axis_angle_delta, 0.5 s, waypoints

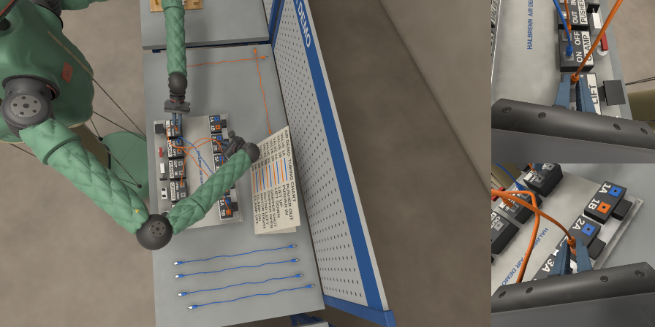R 692 -245 938, -51 51 -69, 71 71 0, 11. L 491 -124 937, -17 -67 -72, -97 25 0, 11. Base. Camera 645 -789 2295, 10 31 -95, 99 -14 6

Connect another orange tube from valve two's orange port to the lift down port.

right position: -0.1 0.0 -1.5; rotation: 0.75 0.66 0.01 0.1; gripper: 0.0
left position: 0.0 0.0 -1.5; rotation: 0.21 -0.92 0.34 0.1; gripper: 0.0
base: 0.0 0.0 0.0
